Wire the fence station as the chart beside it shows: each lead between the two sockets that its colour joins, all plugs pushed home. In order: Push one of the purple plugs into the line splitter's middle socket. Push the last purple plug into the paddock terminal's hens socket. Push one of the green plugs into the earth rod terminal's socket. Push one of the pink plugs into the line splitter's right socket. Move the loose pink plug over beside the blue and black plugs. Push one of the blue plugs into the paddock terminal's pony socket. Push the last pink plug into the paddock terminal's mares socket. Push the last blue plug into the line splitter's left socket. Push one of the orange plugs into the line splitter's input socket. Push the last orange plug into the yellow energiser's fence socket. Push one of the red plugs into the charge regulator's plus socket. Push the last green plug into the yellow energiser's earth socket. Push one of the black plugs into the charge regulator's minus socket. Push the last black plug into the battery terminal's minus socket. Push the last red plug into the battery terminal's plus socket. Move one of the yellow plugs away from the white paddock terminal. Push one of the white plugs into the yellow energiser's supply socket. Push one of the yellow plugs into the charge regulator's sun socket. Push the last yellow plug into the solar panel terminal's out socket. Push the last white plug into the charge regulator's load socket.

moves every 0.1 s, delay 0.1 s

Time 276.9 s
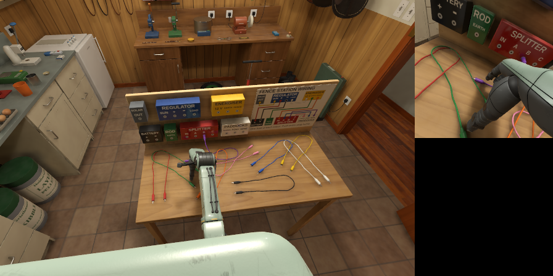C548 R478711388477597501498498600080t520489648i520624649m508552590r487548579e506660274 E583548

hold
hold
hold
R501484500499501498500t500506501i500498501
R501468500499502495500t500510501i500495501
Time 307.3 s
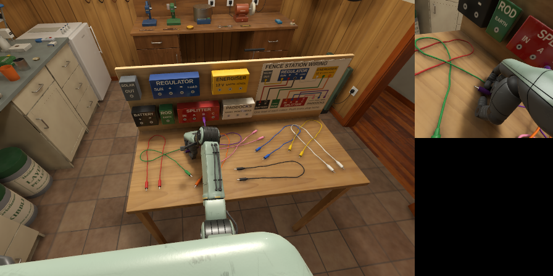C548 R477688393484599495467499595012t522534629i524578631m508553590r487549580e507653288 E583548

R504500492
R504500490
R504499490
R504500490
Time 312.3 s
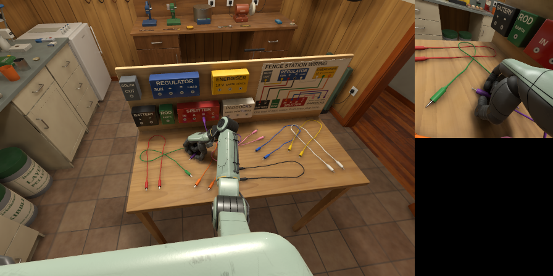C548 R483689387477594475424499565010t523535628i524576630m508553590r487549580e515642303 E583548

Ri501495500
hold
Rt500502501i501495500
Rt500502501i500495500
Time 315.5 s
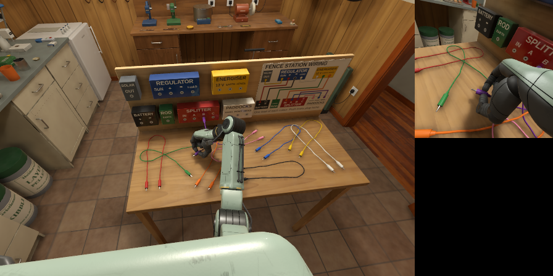C548 R490678383474595481443501582001t522540628i525567631m508553580r487550572e516649295 E583548

R518492498499514499500t500505498i500495497m500501497r500501497
R519493500498514499500
R520493501498513499500t501505498m500501498
R521494503498513499500i501495498r500501499
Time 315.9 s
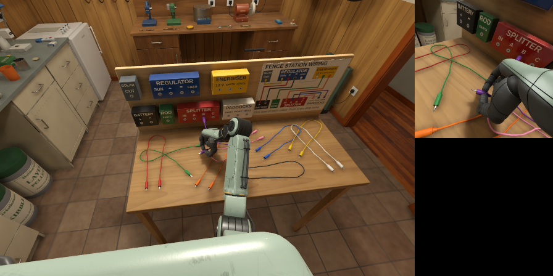C548 R497674383472595485462504593000t522541628i525567630m508554577r487551568e518651291 E583548

R522495504498514499500t501504499
R524496505498514499500t501503499i501497499m500499501
R525497505498514499500t501502500m500499503r500499502
R525496506499514499500m500499504r500498503
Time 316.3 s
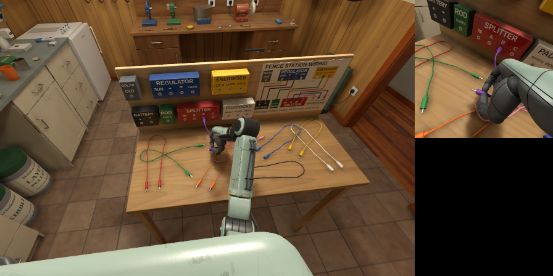C548 R507672385470595488483507598001t522541628i525567631m508554577r487552568e520652290 E583548

R526496506499514499500i500497499r500498504
R527497507498514499500m500500502
R527497508498514499500
R527497508498514499500t500503498m500500501
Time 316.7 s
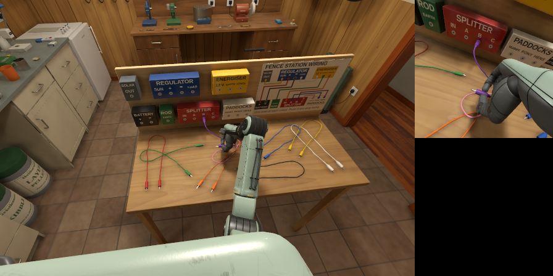C548 R519671388468594492505510599001t523540629i525567631m508553580r487550572e523651290 E583548

R528496509498513500500
R528496509498513500500m500500501r500500501
R529496510498514499500t501503499
R528496513498514499500
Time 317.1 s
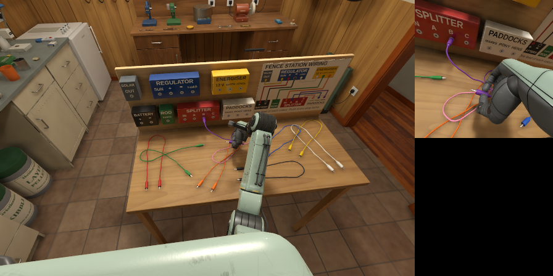C548 R531669392467594496525513596000t522541628i525567631m508553581r487550572e527649293 E583548

R527496516498514500500i501497498r500500499
R527497518497514500500t501504499i501496498m500500498
R526497520497513500500m500500497r500501497
R525496522497512501500t501505498i501495497m500500497
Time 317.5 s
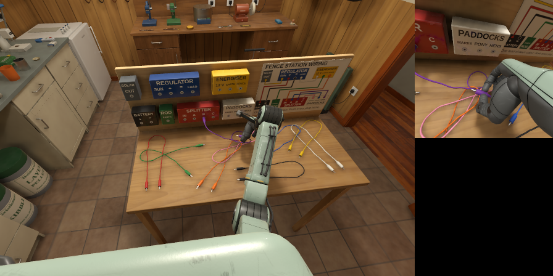C548 R543667400465594499545518588000t523541628i525567631m508553580r487550572e531643298 E583548

R524496522498512501500m500501497r500501497
R522497521498511501500r500501498
R519498519498510500500m500501498
R515497516499508500500r500501499
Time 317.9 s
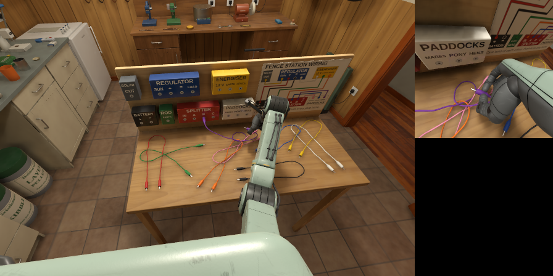C548 R553666410463593500558523578000t523541628i525566631m508554577r487551568e536633307 E583548

R512498512499506500500
R508499508499504500500
R504499505500502500500
Ri500496498
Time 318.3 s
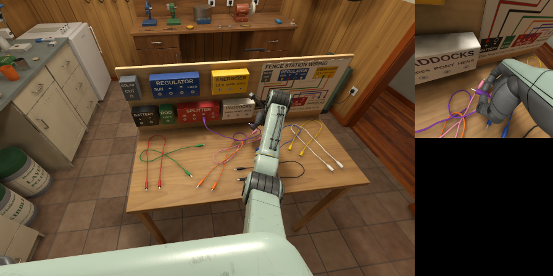C548 R558665415462593501564525572000t523541628i525566631m508554576r487552568e538626312 E583548

R500499500t500503499i500497499m500499501r500499501
R500499500t500502499i500498499m500499503r500499502
Rm500499504r500498503
R500500500500501500500r500499503
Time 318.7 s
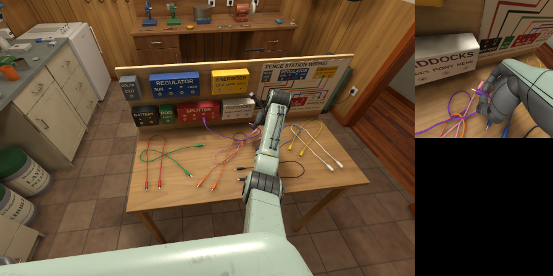C548 R558665415462593502564525572000t523541628i525567631m508553578r487551569e538626312 E583548

Rm500500502
hold
R500499499500501500500
R500499499500502501500
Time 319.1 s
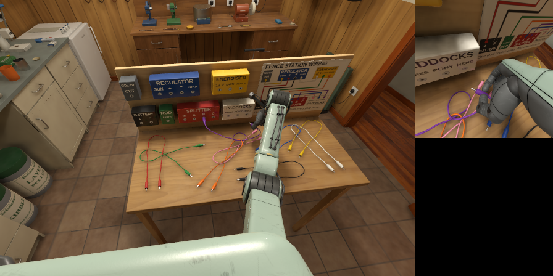C548 R558665415462593502565525572000t523541628i525567631m508553581r487550571e538626312 E583548

R499500500500504501500
R498500500499507502500
R497500499499509503500
R498499499499510504500
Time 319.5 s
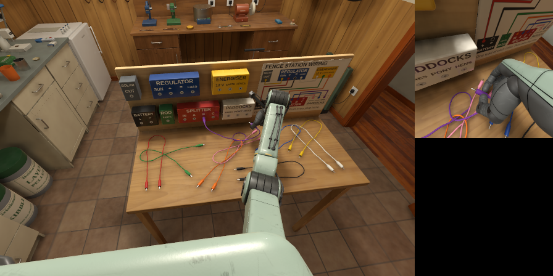C548 R557665416460592505570527566000t523541628i525567631m508553581r487550571e537626312 E583548

R498499499499511504500
R497499499499512503500
R497500499499512504500
R497500499499512504500
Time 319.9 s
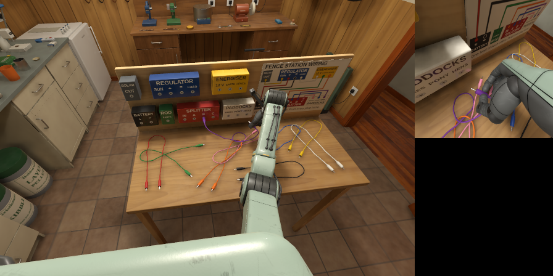C548 R556665416456589511579532552000t523541628i525567631m508553581r487550571e536627312 E583548

R497500500499512504500
R497500500499511504500
R497499500499511504500
R496499500499511504500
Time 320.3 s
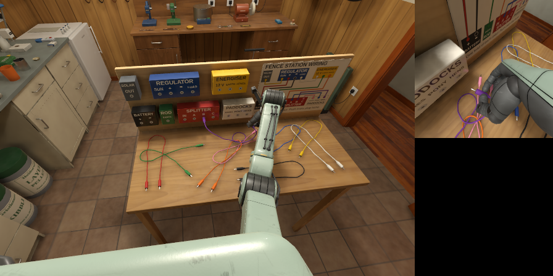C548 R555664417453587518585538537000t523541628i525567631m508553581r487550571e535627312 E583548

R496499500499511503500
R497499501498512503500
R497499501499512504500
R496499502499511504500
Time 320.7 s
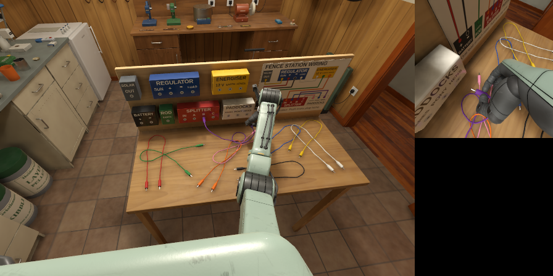C548 R553664418453584526588543520000t523541628i525567631m508553581r487550571e534627313 E583548

R496500502499511504500t500502500m500500501r500500501
R496500504499511504500
R495500506499510503500
R496499509499507502500
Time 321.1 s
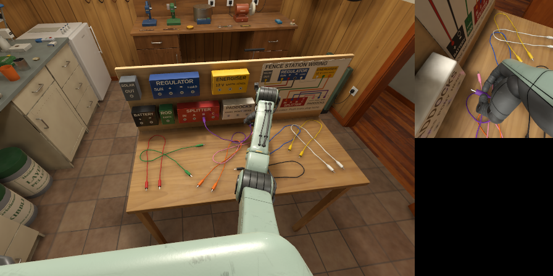C548 R552664420452582533587549505000t523541629i525567631m508553581r487550572e533626314 E583548

R498499512500504501500
R499499512
R499499510
R499500507
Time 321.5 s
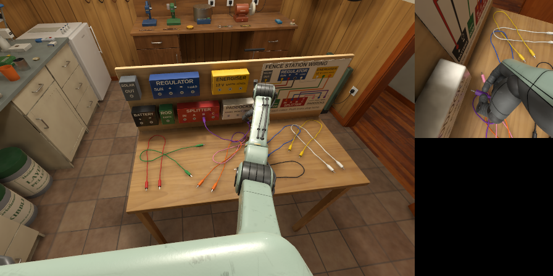C548 R551663425453581535586550500000t523541629i525567631m508553581r487550572e532621318 E583548

R499499505
R500500503
hold
R500499500
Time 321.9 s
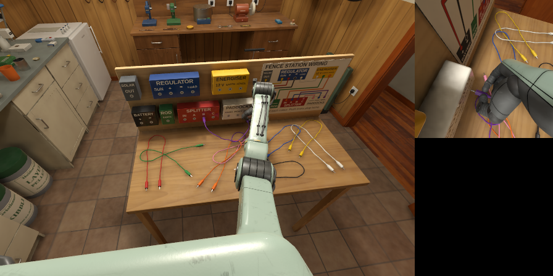C548 R551663427453581535587550500000t523541629i525567631m508553581r487550572e532618319 E583548

hold
hold
R500500499i500497498
R500500498t500503498m500500499r500500499
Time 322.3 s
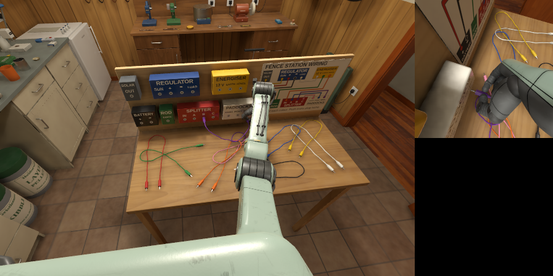C548 R551663427453581535587550500000t523541629i525567631m508553581r487550572e532618319 E583548

R501498499t501504498i501496498
R502496500m500500498r500500498
R502495500t500504499
R502495500
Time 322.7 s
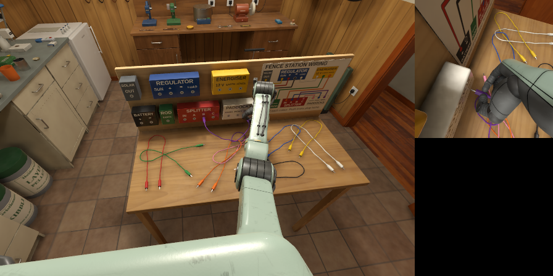C548 R551662427453581535587550500000t523541629i525567631m508553580r487550571e532618319 E583548

hold
hold
R500499500
hold
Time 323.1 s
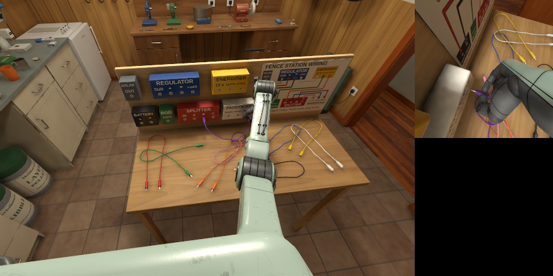C548 R551661427453581535587550500000t523541629i525567631m508553579r487550570e533617320 E583548

hold
hold
R500500501
R500500502
R500500502
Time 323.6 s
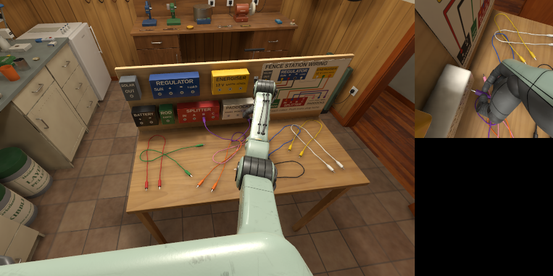C548 R552661427453581535587550500000t523541629i525567631m508553579r487550570e533617320 E583548

R499500502
R499500502
R500499502
hold
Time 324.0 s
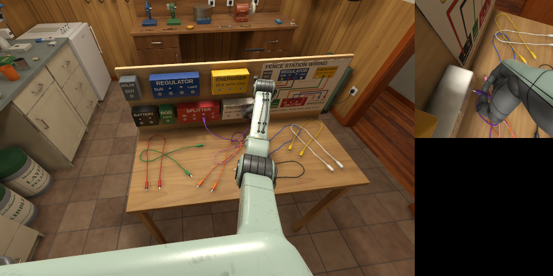C548 R551661428453581535587550500000t522541629i525567631m508553579r487550570e533615321 E583548

hold
hold
R500500501
R499500502
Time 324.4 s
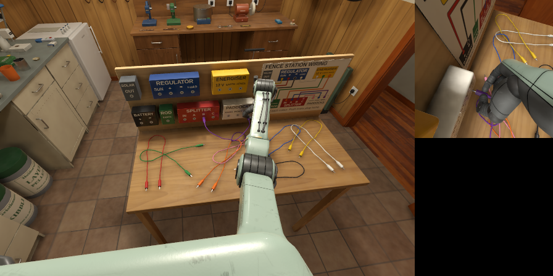C548 R551661429453581535587550500000t522541629i525567631m508553579r487550570e533615321 E583548

R499500503
R500500503t501505498i500495498m500500499r500501499
R500500503i501494497m500501498r500501498
R500500503t501506497m500501498
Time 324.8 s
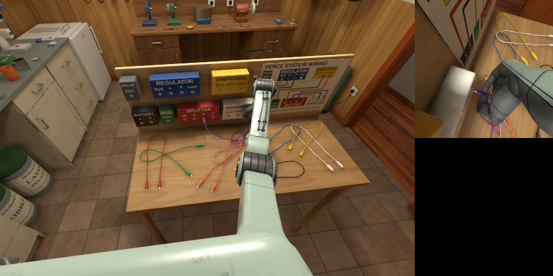C548 R551661430453581535587550500000t522541629i524567631m508553579r487551570e533614322 E583548

Rt502507497i502493496m500501498
Rt502508496i502492495r500500499
Rm500500499
Rr500501499
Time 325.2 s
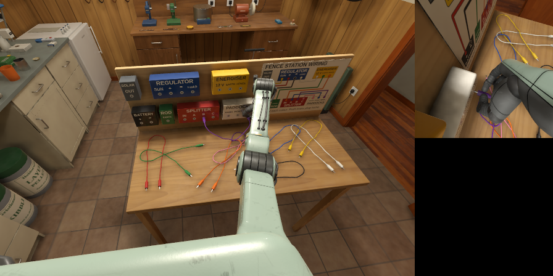C548 R551661430453581535587550500000t522542629i526567631m508554576r487551568e533613322 E583548

hold
hold
Rt501506498i500494497
Rt500502499i500498499
Rt500499500i500501500
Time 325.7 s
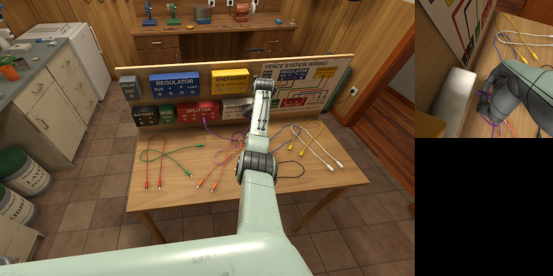C548 R551661430453581535587550500000t522542628i525567631m508554576r487552567e533613322 E583548

hold
Rt500498500i500501500
Rt500498500i500503500m500500501r500499501
Rt500495500i499507500m500499506r500498506
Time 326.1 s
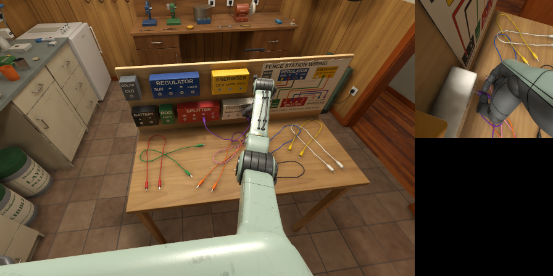C548 R551661430453581535587550500001t522540628i525568631m508554576r487552567e533613322 E583548

Rt500494500i498508499m500500507
Rt500496500m500500507r500499506
Rt500500501m500500506r500499506
Rm500499506r500499506
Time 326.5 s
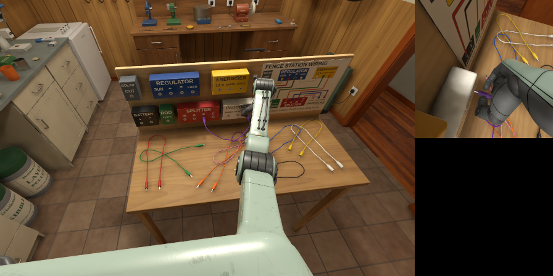C548 R551661430453581535587550500010t522535628i524576630m508554584r487550574e533613322 E583548

Rt500501500r500499504
hold
hold
R498502499502500501500
R497503499505499501500
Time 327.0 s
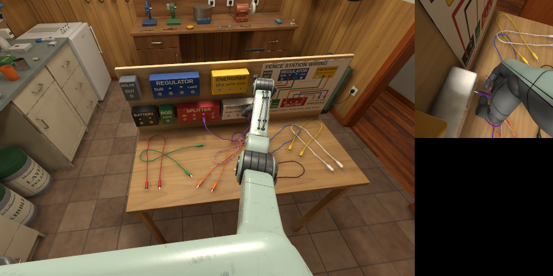C548 R551661430453581535587550500009t522536629i523577630m508553589r487549579e533613322 E583548

R497505498506499501500
R497503499505499501500
R498502499503500501500
hold
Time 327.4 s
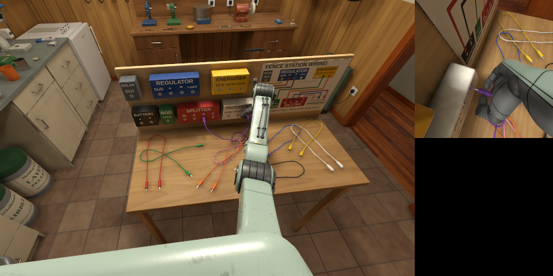C548 R550662430452578540586551505009t522536629i523577630m508553589r487549579e532620318 E583548

hold
hold
Rt500503500i500497500
Rt500504500i500495500
hold
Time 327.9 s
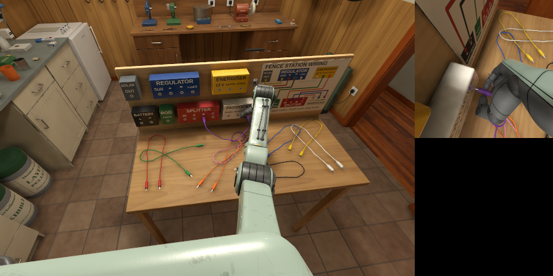C548 R550663430451577541586551505008t522537629i524576630m508553589r487549579e532621318 E583548

Ri500495500
Rt500501500i500495500
Rt500501500i500495500
Rt501501499i501498499
